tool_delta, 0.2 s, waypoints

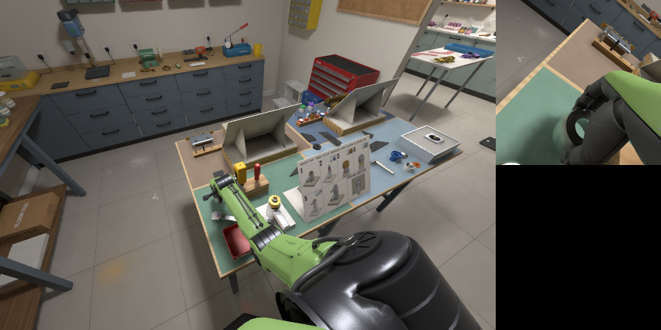R -143 744 519, 1 100 0, -44 0 90, 47, tips 15 15 124, 24 76 126, 5 78 125, -10 43 56. Base. Head -33 46. Camera 804, 0 72 70, 100 0 0

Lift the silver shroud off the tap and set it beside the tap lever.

R499500528499500499486t503541487i498478495m500478493r500500500 B500500500 E501500
